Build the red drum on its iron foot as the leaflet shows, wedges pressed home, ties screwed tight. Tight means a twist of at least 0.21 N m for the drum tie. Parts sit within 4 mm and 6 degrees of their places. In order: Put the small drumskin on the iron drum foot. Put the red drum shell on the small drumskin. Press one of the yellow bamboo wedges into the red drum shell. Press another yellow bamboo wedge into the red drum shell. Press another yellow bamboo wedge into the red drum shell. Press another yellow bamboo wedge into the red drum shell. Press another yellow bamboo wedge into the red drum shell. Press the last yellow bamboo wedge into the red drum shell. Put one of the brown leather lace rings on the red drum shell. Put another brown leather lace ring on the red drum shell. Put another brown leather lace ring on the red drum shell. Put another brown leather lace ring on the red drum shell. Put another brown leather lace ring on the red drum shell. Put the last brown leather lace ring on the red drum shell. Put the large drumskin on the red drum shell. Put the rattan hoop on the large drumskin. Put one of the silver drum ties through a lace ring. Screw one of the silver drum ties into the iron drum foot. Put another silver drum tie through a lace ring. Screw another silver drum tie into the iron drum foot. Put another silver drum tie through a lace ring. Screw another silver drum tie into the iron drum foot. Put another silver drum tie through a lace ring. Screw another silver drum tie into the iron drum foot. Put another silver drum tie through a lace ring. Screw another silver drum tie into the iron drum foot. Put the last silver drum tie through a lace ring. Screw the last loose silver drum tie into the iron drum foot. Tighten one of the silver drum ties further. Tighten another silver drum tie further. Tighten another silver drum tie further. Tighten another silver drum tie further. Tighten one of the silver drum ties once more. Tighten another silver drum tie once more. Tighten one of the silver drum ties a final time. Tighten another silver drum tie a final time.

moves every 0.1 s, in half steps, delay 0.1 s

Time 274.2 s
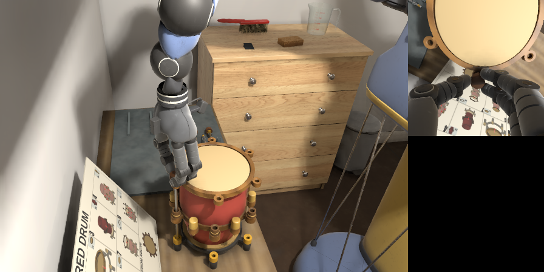C535 R486625393501600498544498410016t500480676i515517677m485520678e516517496

R503498496500598500500
R503498496500600500500
R503498496500598500500t500509497i500495498m500491497e495530498
R503498496500592500500
R503498496500588500500e499510494
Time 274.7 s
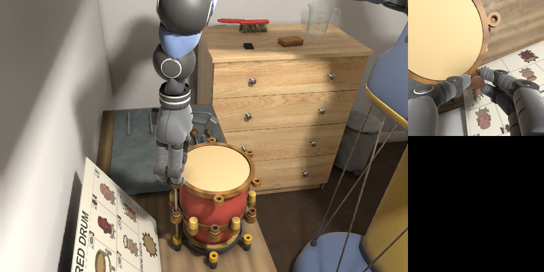C535 R487625392500600498458499409016t500480676i515516676m485519678e514524497

R503498496500578500500e503486489
R503498496500564500500e508466489
R501498497500540500500
Re503490496
hold
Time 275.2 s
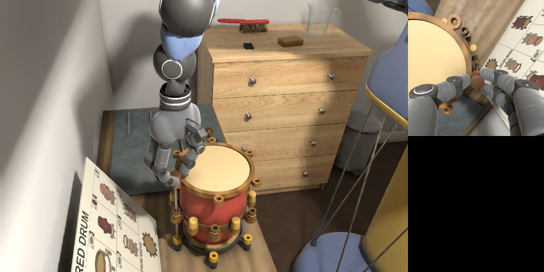C535 R487625392500600499421500439016t500479676i515516676m485519678e516519495

hold
Rt500509497m500492497
Rt500504499i500498500m500496499
Rt500499500i500501500m500501500e504490494
Rt500498500i500502500m500502500
Rt500497500i500503500m500503500
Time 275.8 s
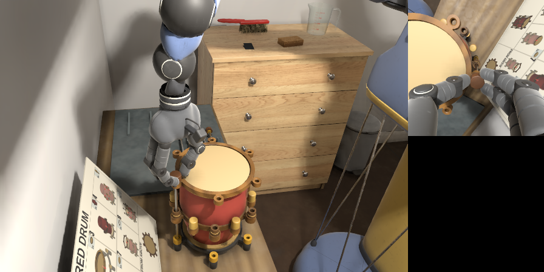C535 R486625392500600499421500439018t500478676i515517677m485520678e516516495

Rt500497500i500504500m500504500
Rt500495500i500507501m500505500
Rt500497500i500507501
Rt500498500
R504496498
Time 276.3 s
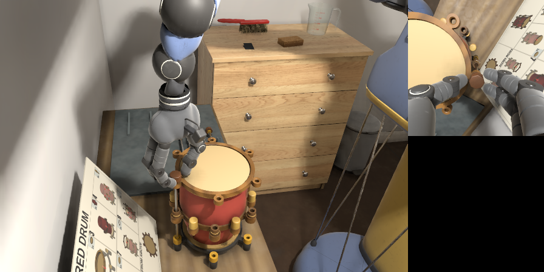C535 R486625392500600499421500438030t500473676i515524677m485526678e516516495

hold
R504498498500484500500e504488494
R502498499500462500500
R503496501501436502500
R503498501501416502500
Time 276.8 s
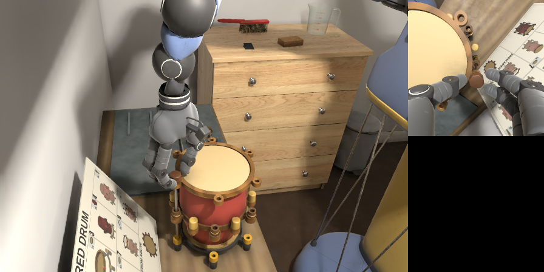C535 R486625392500600499440499420031t500473676i515526678m485526678e517513494

R501496502500406500500
R500496500500402500500
R498498501500400500500e512470487
R499498498500400500500
R499496498500398500500
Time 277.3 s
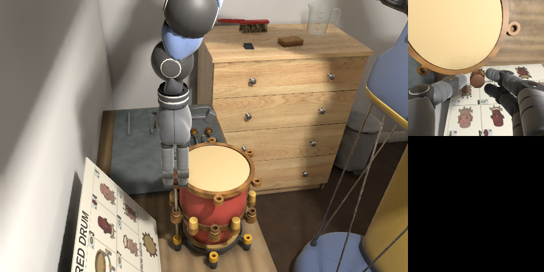C535 R486625392501600498527498404031t500473676i515526678m485526678e520505492

R499496498500398500500e515466481
R499498498500398500500
R500496496499398503500e519464475
R501498497498398501500
R501496497500394500500
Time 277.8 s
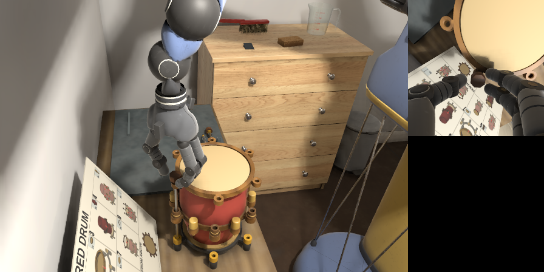C535 R485625392501600498594498467031t500473676i515526678m485526678e525494487

R501498497501394502500e525464465
R502496495501394502500
R504496494500392500500
R504498495500392500500e526466464
R504498495498392501500
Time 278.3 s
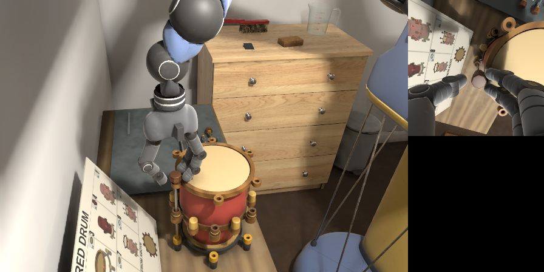C535 R485625391502600500578499562031t500473676i515526678m485526678e532483478

R503496496498392501500
R504496495500394500500e533472459
R505496497500394500500
R507498496498394501500
R506498499498396501500
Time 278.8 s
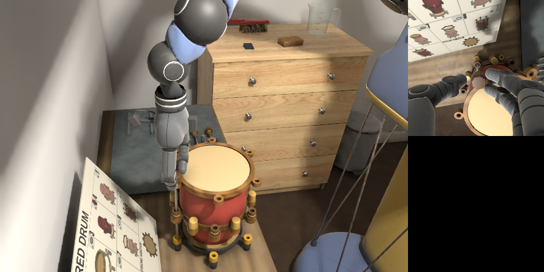C535 R486625390501600500489500599031t500473676i515526678m485526678e541474468

R504496500500400500500e517490476
R504496500500402500500e504500491
R503498501498402501500e497506499
R505498502498402501500e496506502
R505496502500402500500e496506500
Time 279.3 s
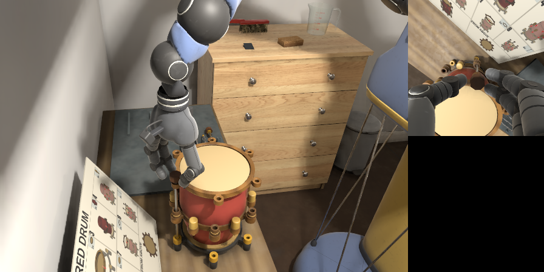C535 R486625391500600499414501551031t500473676i515526678m485526678e545471466

R505496502500412500500e495506498
R504498500500428500500e495508498
R504498498501452502500e495508498
R504498498501478502500
R502498499500494500500
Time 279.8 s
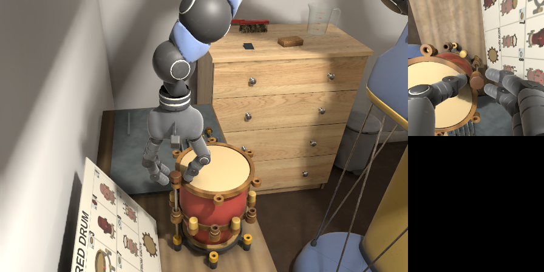C535 R487625391500600499400500497031t500473676i515526678m485526678e544470466

R502498499
hold
Rt500507500i500493500m500493500
Rt500501500i500500501m500499500e488514504
Rt500504499i500497499m500496499
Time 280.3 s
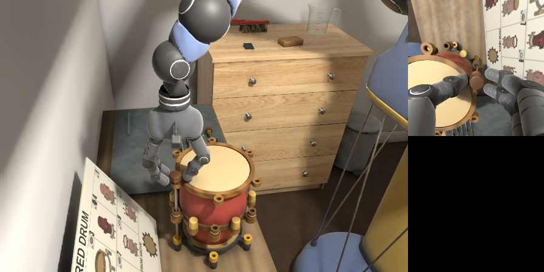C535 R487625391500600499400500497024t500476676i515523678m485523678e544471467

Rt500505500i500495500m500495500
Rt500504500i500495500m500496500
Rt500498501m500496501
Rt500501500i500499500m500499500
Rt500505498i500498499m500496498
Rt500510497i500495498m500494497
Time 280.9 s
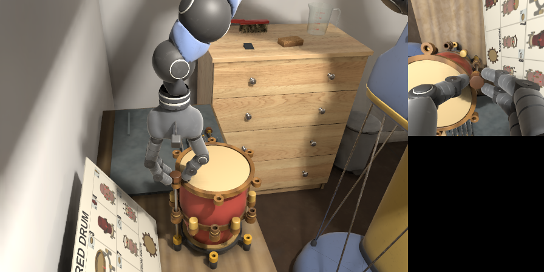C535 R486625391500600499400500497019t500478677i515518678m485520678e543471467

Rt500506498i500498499m500496498
R504498498500510500500i500498500m500495499e485518510
R503496496500532500500t500506498i500498499m500494498e477524516
R501498497500558500500t500507498i500496499m500492498
R500498496500584500500t500508497m500491497e472530516
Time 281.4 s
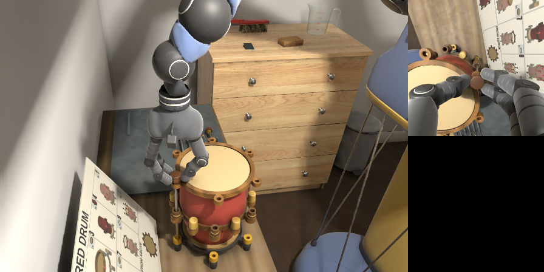C535 R486625391500600499402501520017t500479676i515517677m485521678e540474471

R500498496500602500500t500510496i500495498m500491497
R500498496500608500500t500511496i500495498m500490497
R500498496500608500500
R498498496502608499500
R498498496502608499500
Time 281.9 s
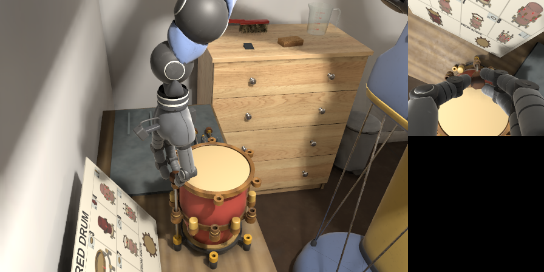C535 R486625391501600500462501592016t500480676i515516677m485521678e532484479

R498498496500610500500
R499498498500610500500
R499498498500608500500e474548520
R499498498500606500500
R501498497500604500500
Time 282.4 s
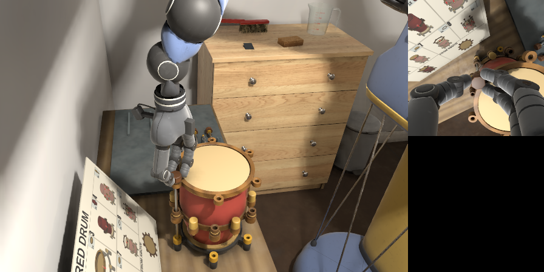C535 R485625391502600499558500581016t500481676i515517677m485521678e524496486

R502498499500604500500
R502498499500604500500e482542514
R502498499500604500500
R504498498501604502500
R503498496500602500500t500508497i500493498m500488496
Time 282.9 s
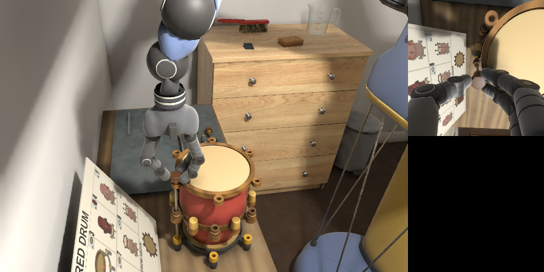C535 R485626392501600499600499498016t500481676i515517677m485521678e519506492

R503498496500600500500
R503498496500600500500e489534505
R503498496500600500500
R503496496500598500500
R503498496500598500500
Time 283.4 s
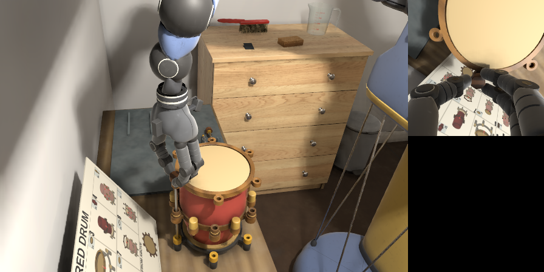C535 R486626393501600498558498419016t500481676i515517677m485521678e516516496

R503498496500598500500
R502496495500598500500e494530501
R502498495500600500500
R503498496501598502500
R502496495500592500500e497520495
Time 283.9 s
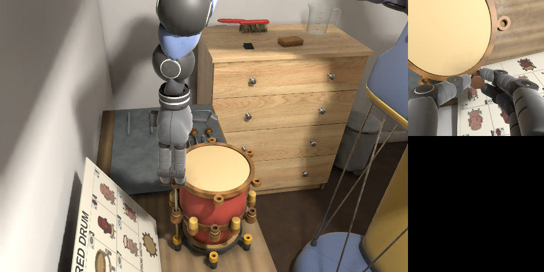C535 R487626392501600498471499404015t500480676i515516677m485520678e514524497

R500496496500588500500e501502493
R501498497500576500500e504486494
R501498497501562502500e507470492
R501498497501538502500e507472492
hold
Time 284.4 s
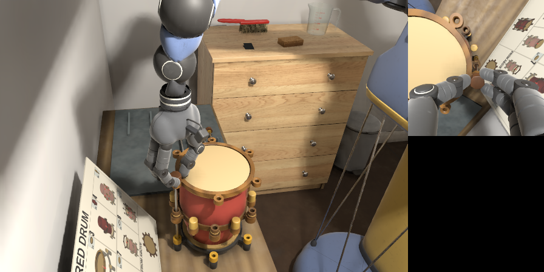C535 R487626392500600499421500439015t500480676i515515677m485520678e515519495

R502496499498502501500
hold
hold
Rt500509497i500496498m500492497
Rt500504499i500498499m500497499
Rt500499500i500501500m500501500e504488494
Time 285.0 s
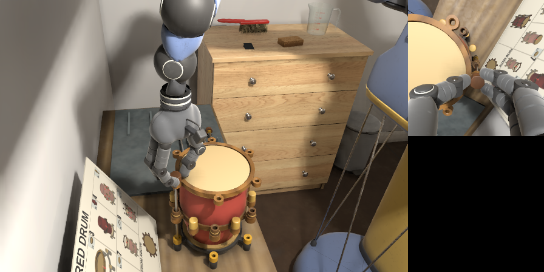C535 R487626392500600498420499440016t500480676i515516677m485520678e515519496

Rt500498500i500502500m500502500
Rt500497500i500503500m500503500
Rt500496500i500504500m500504500
Rt500495500i500508501m500505500
Ri500508501
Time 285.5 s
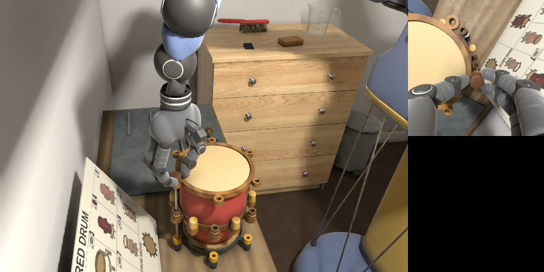C535 R486626392500600498420499440024t500475677i515520677m485524678e516517496

Ri500505501m500502500
hold
hold
R502498499500482500500e503492492
R502498499500458500500
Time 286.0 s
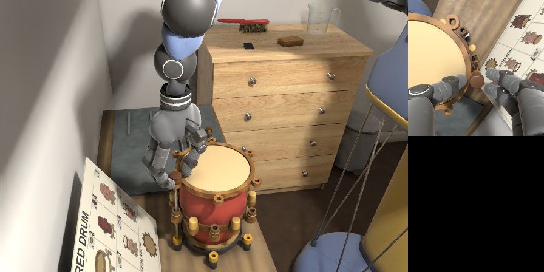C535 R486626392500600498424499435032t500472677i515526678m485527678e516516495

R502496499500434500500
R501500502501414502500
R500498500501404502500
R500498500500402500500e510470488
R500496500500400500500
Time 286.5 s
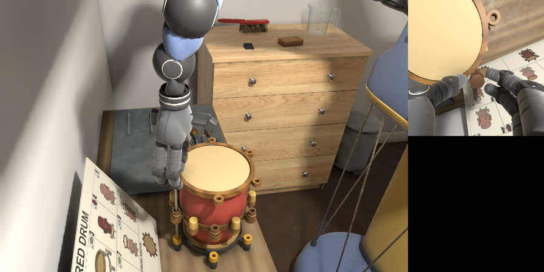C535 R486626392501600498491498400032t500472677i515526678m485527678e518509494

R500496500501398502500
R499498498500398500500e513470482
R497498499500398500500
R499496498500398500500
R501496497501398502500e519464475
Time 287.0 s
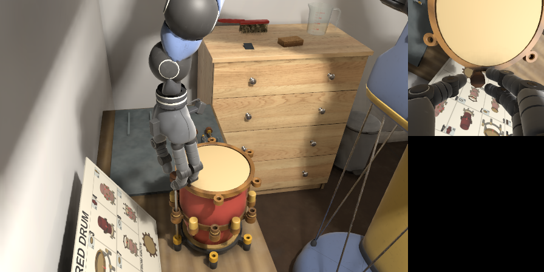C535 R485626392502600498576498435032t500472677i515526678m485527678e522500490

R500496496501398502500
R500496496500396500500e522464468
R502498495500394500500
R500496496498392501500
R503498496498392501500e526464467
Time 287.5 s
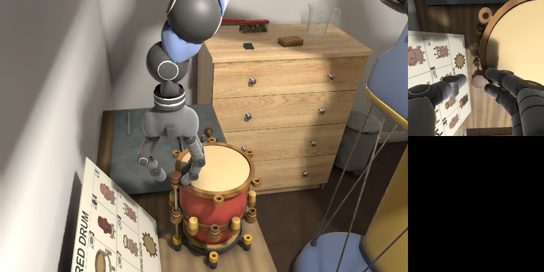C535 R485626391502600499596499528032t500472677i515526678m485527678e528489483

R503498496500394500500
R506496495501392502500
R504496495498392501500
R505496497498394501500e532470461
R504498498498392501500
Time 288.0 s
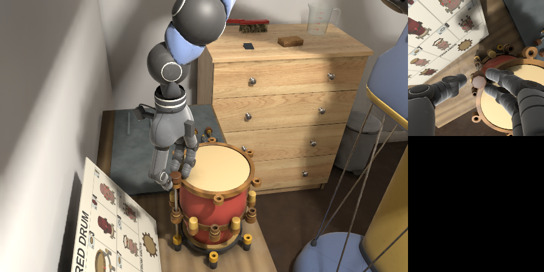C535 R485625391501600500528500596032t500472677i515526678m485527678e537478473

R507498496500394500500
R505496497500396500500
R506496499498400501500e517488476
R506496499498402501500e504498494
R504498503500404500500e496506500
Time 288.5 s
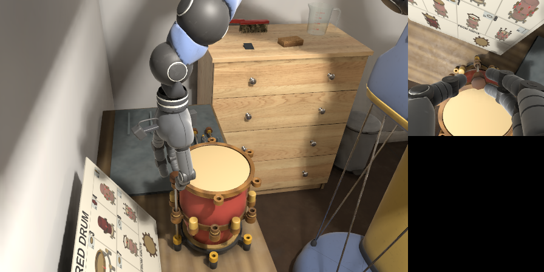C535 R486625390501600500437501578032t500472677i515526678m485527678e544471466

R504498503500402500500e496508500
R505498502500402500500e496506502
R507498501500412500500e496506500
R504496500500430500500e496506500
R502496499500454500500
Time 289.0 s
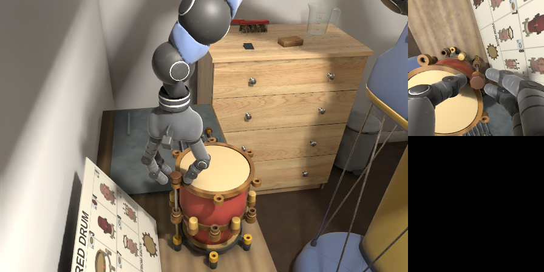C535 R487625391501600499400501507032t500472677i515526678m485527678e544471466

R502498499500480500500e495508498
hold
hold
hold
R504498498501500502500t500508500i500491500m500491500
Rt500502500i500498500m500498500e489514505
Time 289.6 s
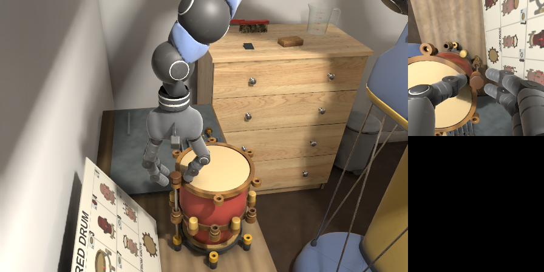C535 R486625391501600499400501498031t500472677i515526678m485526678e544471466

Rt500505499i500495499m500495499
Rt500505500i500494500m500499500
Rt500504500i500495500
R504498498500500500500t500499500i500495500
R503498496500512500500t500503499i500499499m500496499e482518509
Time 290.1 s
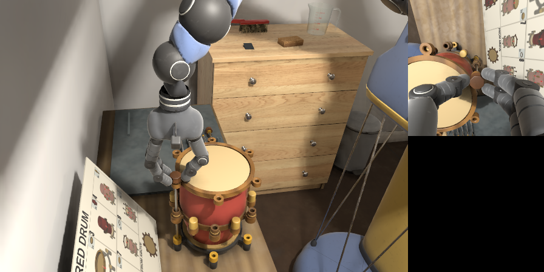C535 R487625391500600499400500498019t500478677i515518678m485522679e543472468

R501498497500534500500t500508497i500496498m500493498
R501498497500560500500i500497498e478524514
R501498497500586500500t500508497i500496498m500493497
R500498496500602500500t500509497i500496498m500492497
R500498496500608500500t500509496i500495498m500491496
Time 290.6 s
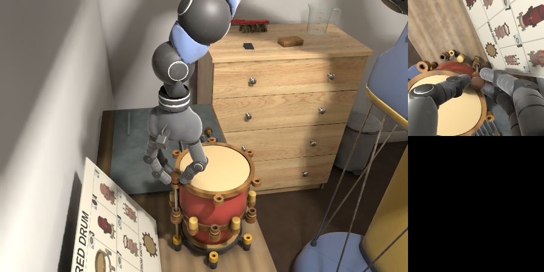C535 R486626391500600499412501548016t500480676i515516677m485521678e536478474

R498498496500608500500
R499498498500608500500t500510497i500495499m500489497
R501498497502608499500e472546519
R501498497502608499500
R501498497500606500500
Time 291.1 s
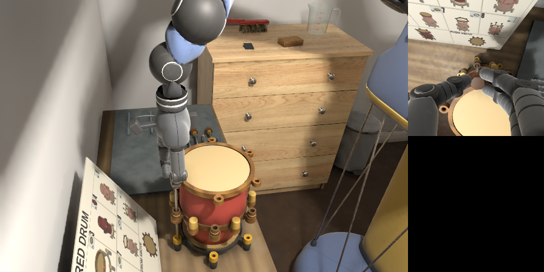C535 R485626391501600499494501600015t500481676i515516677m485522678e528489482

R501498497500608500500
R502498499500606500500
R502498499500604500500t500508497i500494498m500487496e479546515
R504500498500604500500
R503498496500604500500
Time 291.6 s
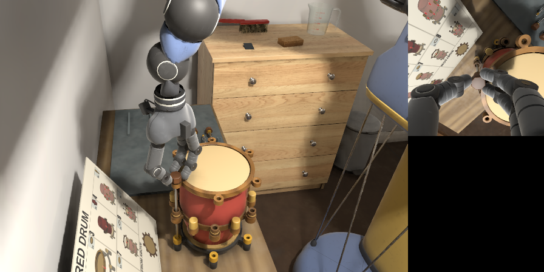C535 R485626392501600499581499559015t500481676i515516677m485522679e522500489

R503498496500602500500
R503498496500602500500e485540510
R503498496500602500500
R503498496500600500500
R503498496500598500500
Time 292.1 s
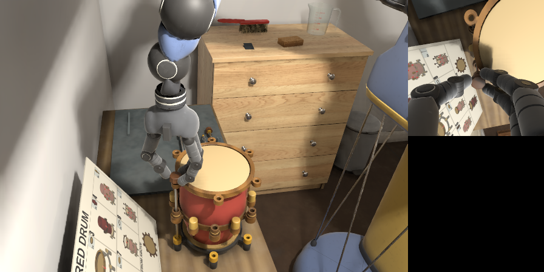C535 R485626393502600499595498468015t500481676i515516677m485522679e518511494

R502498495498598501500e489536510
R502498495498598501500
R502498495500598500500
R502498495500598500500e494530496
R502498495500598500500
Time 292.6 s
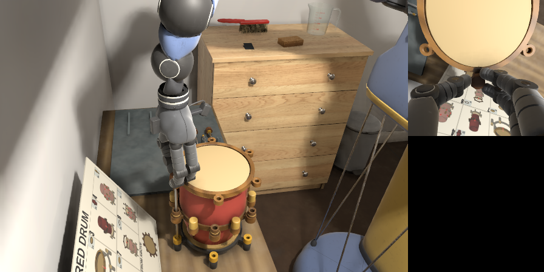C535 R486626393501600498532498405015t500481676i515515677m485521678e515520496

R502498495500598500500
R500498496500596500500
R500498496500592500500e497518495
R500498496501588502500e501502493
R500498496501574502500e504482491
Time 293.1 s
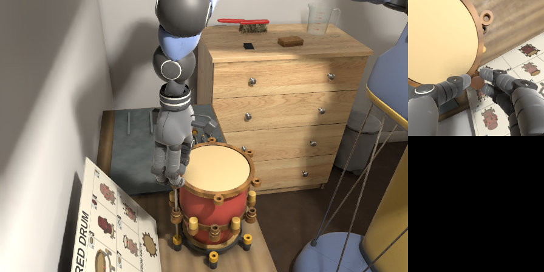C535 R487626392501600498447499415015t500480676i515515677m485520678e514525496

R501498497500558500500e507468492
R500498500500534500500t500510496i500497499
R500498500499512503500
R500498500499502503500
hold
